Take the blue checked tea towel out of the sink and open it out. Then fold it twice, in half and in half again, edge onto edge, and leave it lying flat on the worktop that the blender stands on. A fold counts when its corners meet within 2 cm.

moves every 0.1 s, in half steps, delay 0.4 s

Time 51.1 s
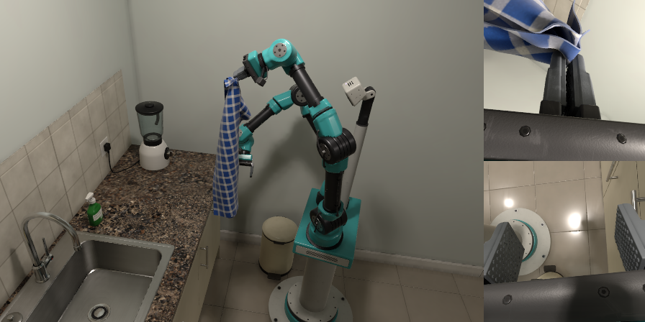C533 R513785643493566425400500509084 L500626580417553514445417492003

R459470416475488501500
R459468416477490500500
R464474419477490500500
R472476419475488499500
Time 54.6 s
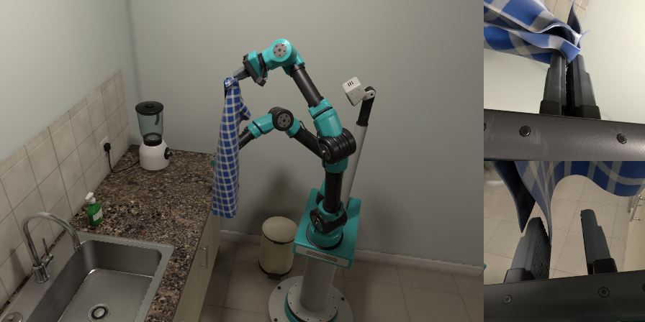C533 R501777583518521404402500481032 L500626580417553514445417492003

R500500500500500500468
hold
hold
hold
hold
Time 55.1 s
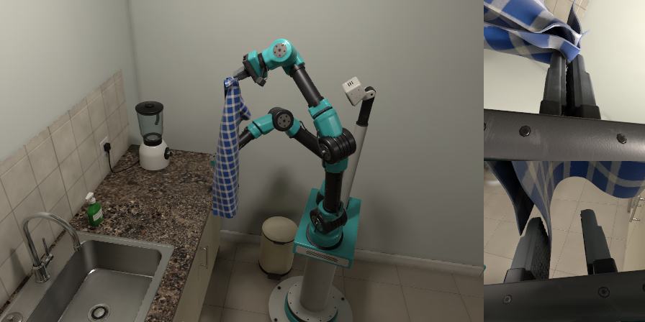C533 R501777583518521404402500481031 L500626580417553514445417492003

hold
hold
hold
hold
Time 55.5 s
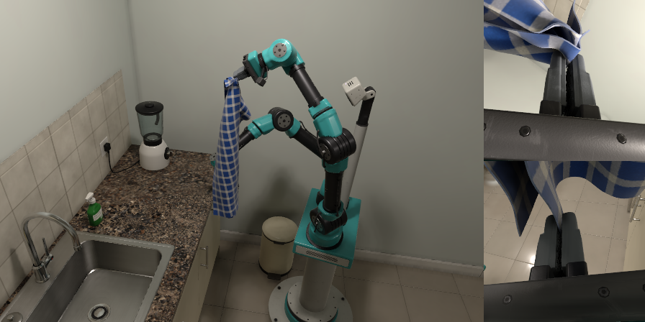C533 R501777583518521404402500481002 L500626580417553514445417492003

hold
R502498508 L499502496
R503494516502502501500 L500506492500502500500
R503490524505502503500 L498510486502502499500
R505486530509504504500 L496512480504504499500
R507480540512504505500 L495516474503504497500
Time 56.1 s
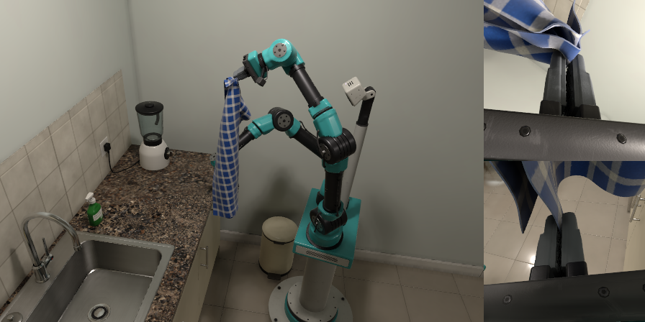C533 R501777583518521404402500481002 L500626580417553514445417492003

R510476549512504507500 L495520468503506497500
R509474560515506508500 L494524464503506497500
R510470570519508507500 L494526458505506496500
R513466580521510508500 L492532452505508496500
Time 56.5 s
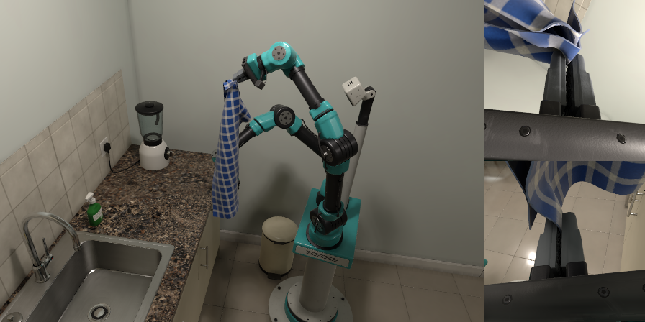C533 R501775588516525404401499483002 L499629577417554516445417492003

R513462588524510510500 L491536446505510494500
R515458587524510512500 L492536444507510494500
R514454592524510512500 L491542446507510494500
R514450590527512513500 L491546446508510493500
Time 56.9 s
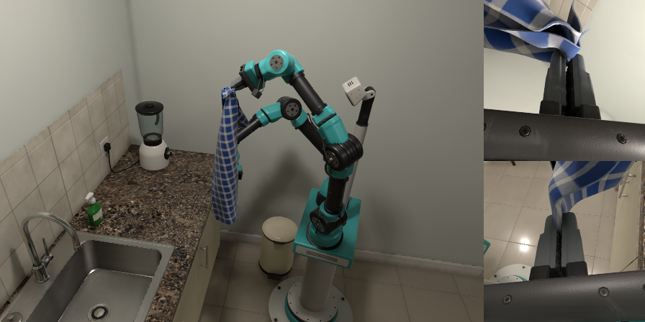C533 R504769600510536407401496488002 L498634569419555522442419492003

R513446586527512513500 L492550450508510491500
R512442578525514515500 L494552452507510490500
R509438574525514515500 L491558457507510490500
R510432568525514515500 L493562460509510489500
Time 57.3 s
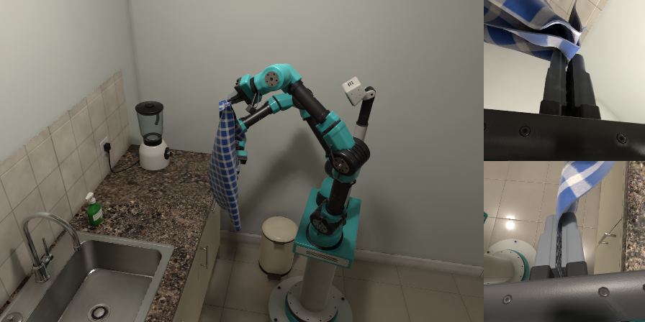C533 R507760619500552414401489494002 L496642558424557530438422492003

R509426566526514517500 L495566462509510487500
R507424560527516519500 L496568466508510485500
R506420557527518519500 L495574468510510485500
R504416551527518519500 L496576472509510483500
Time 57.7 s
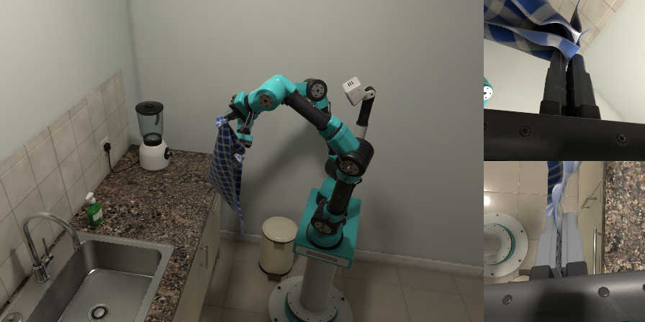C533 R510748637485566426402480501002 L494654548431560540433427493003

R505412546525516522500 L497578476509512483500
R504410541523516522500 L499578482512512484500
R502406537523516522500 L500580487514510483500
R500406529521516521500 L501576496515510481500
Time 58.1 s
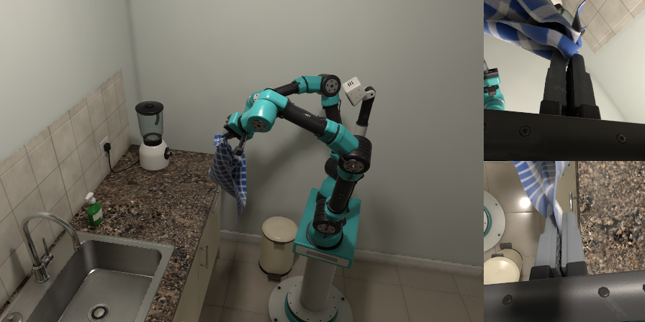C533 R512732650468576443406466507002 L492669541440563550425434493003

R501404525519516522500 L501574502515510481500
R501402518519516522500 L502572508516510483500
R499398511517514524500 L506574513518510484500
R495398506515514523500 L506572519520510484500
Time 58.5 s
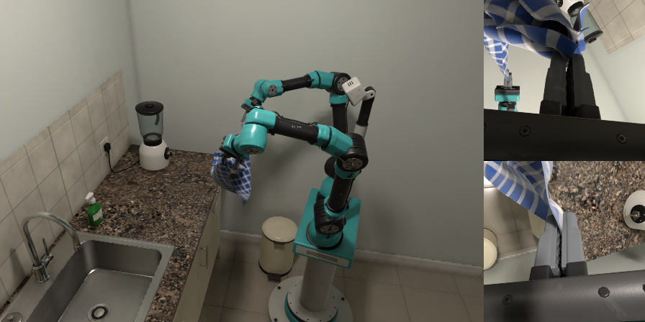C533 R513713660451578462414450510002 L492686537452564560417444494003

R496398499515514523500 L506570527522510483500
R496396493513512523500 L508570535524508483500
R494398487511512522500 L509566539524508483500
R493402483511512522500 L509562543524508483500
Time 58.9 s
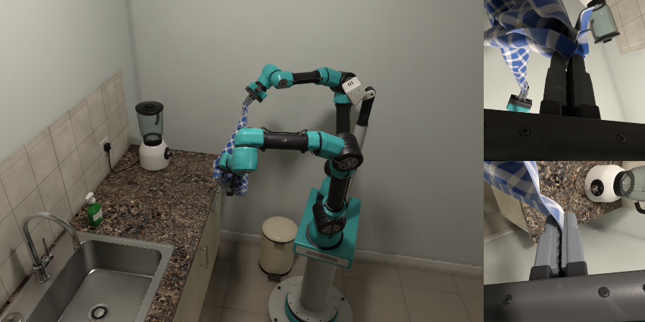C533 R513691664435573479424436511002 L493702539466561571410456494003

R492408481511510522500 L509558545523506485500
R495414483510508520500 L510554549523504487500
R494422479508508519500 L511550551521504487500
R491428478507508517500 L510548555521504487500
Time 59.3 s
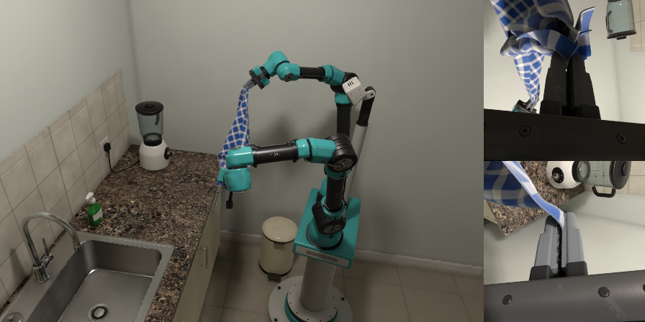C533 R512669663423563493436424511002 L494717546478551583405469494003

R493432477507506517500 L511542557522504489500
R493442475505506515500 L509540560521502492500
R494446473505504515500 L510536564521502492500
R494454473504504513500 L510532564519500492500
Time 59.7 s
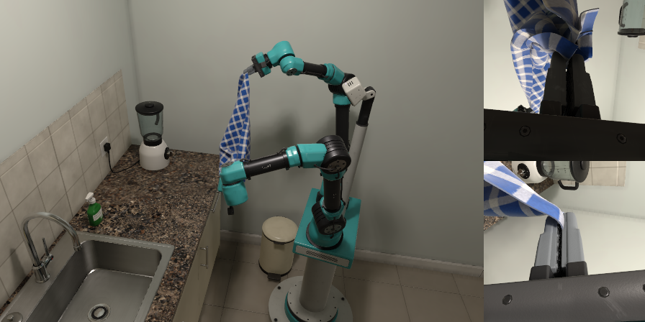C533 R511650659414552503449415509002 L496729557486538591402480493003

R494456473504504513500 L511530566519500494500
R493458471503504512500 L510528564519500494500
R494460473503504512500 L510528562519500494500
R495464474503502512500 L510526555515500495500
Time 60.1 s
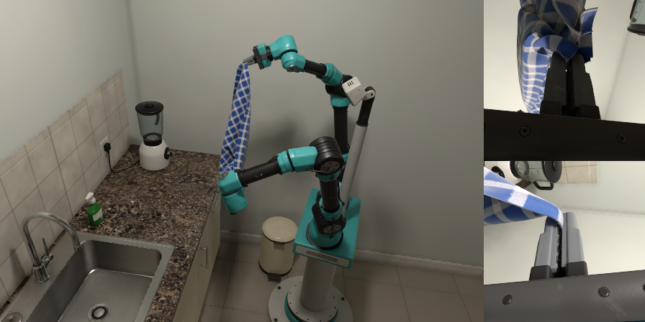C533 R509637654410542509459409507002 L499737570490524597401488493003

R496466478503502510500 L508524550513500496500
R496472480503502510500 L507520544513500496500
R497474484500502508500 L507516538512500497500
R498478486500502506500 L505514530510500497500
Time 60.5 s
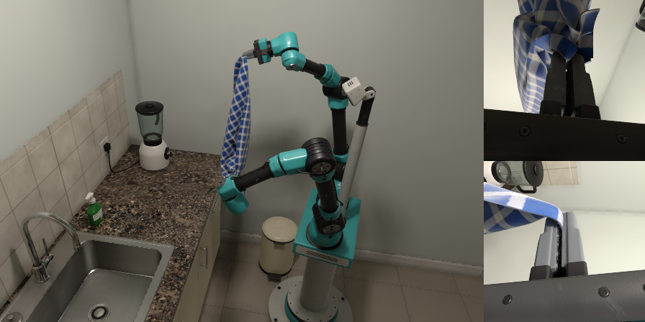C533 R508628648407534513467406506002 L501744584491510599401494491003

R499484488502502506500 L503510524508500498500
R498488494 L503508518505500496500
R497492497501500504500 L503506512
R499496498 L502504506502500499500
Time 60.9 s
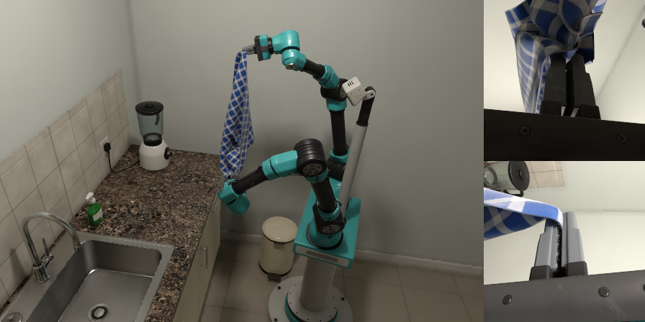C533 R507621643405527515473404505002 L503748594491501600400497491003

hold
hold
hold
hold
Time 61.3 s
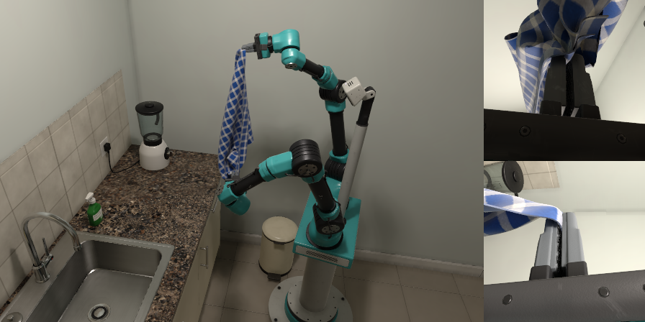C533 R507618641404524516476403504002 L503750598491497600400500491003

hold
hold
hold
hold
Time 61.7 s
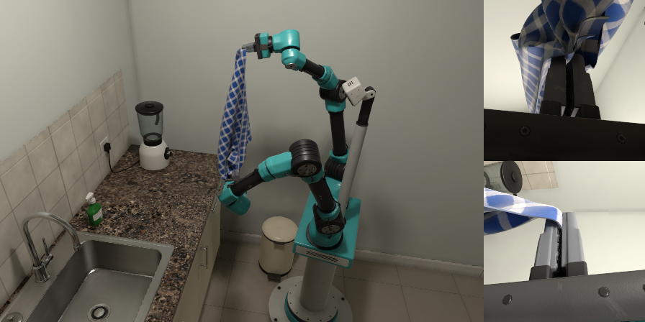C533 R507618641404524516477403504002 L503750598491496599400500491003

hold
hold
hold
hold
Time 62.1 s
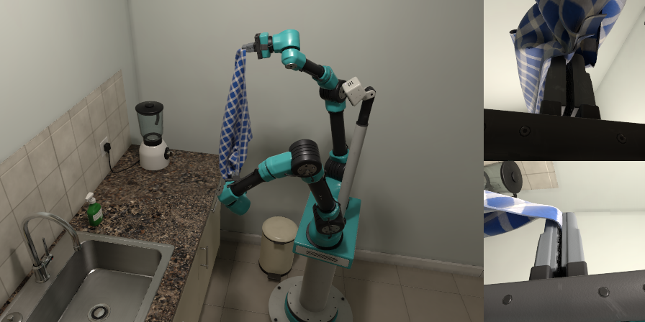C533 R507618641404524516477403504002 L503750598491496599400500491003

hold
hold
hold
hold
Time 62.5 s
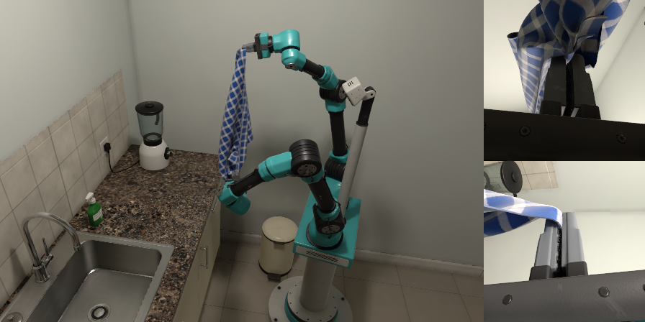C533 R507618641404524516477403504002 L503750598491496599400500491003

hold
hold
hold
hold
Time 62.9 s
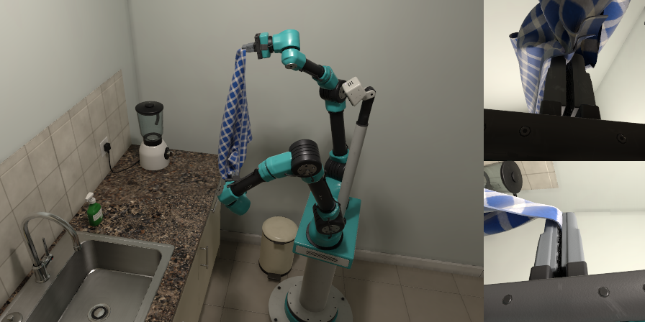C533 R507618641404524516477403504002 L503750598491496599400500491003

hold
hold
hold
hold
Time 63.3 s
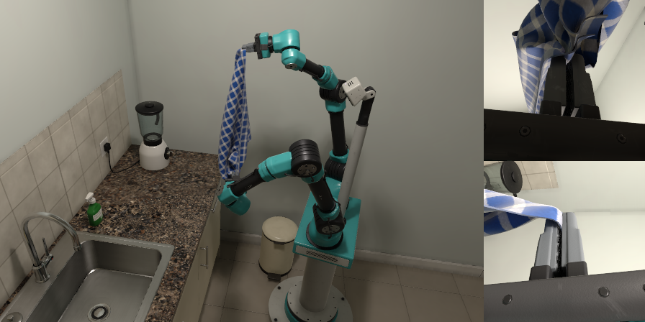C533 R507618641404524516477403504002 L503750598491496599400500491003

hold
hold
hold
hold
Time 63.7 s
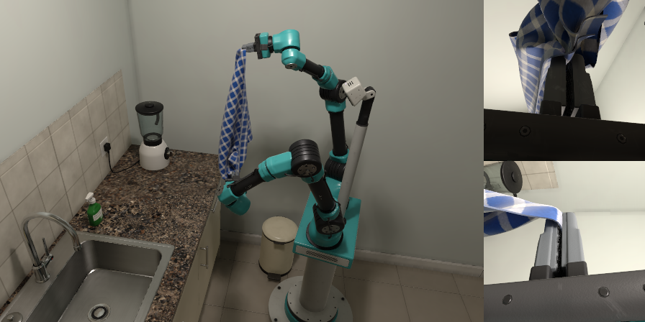C533 R507618641404524516477403504002 L503750598491496599400500491003

hold
hold
hold
hold
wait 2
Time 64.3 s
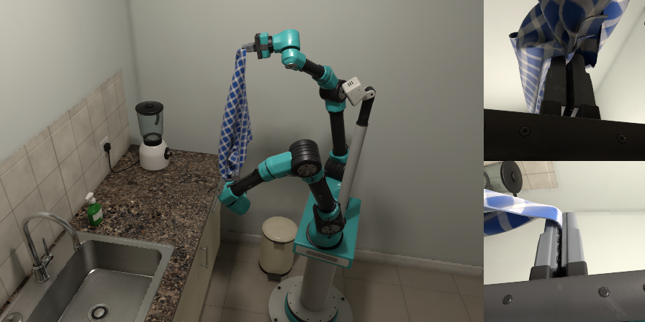C533 R507618641404524516477403504002 L503750598491496599400500491003

L500500500500500500540
L500500500500500500540
L500500500500500500540
L500500500500500500540
L500500500500500500540
L500500500500500500540
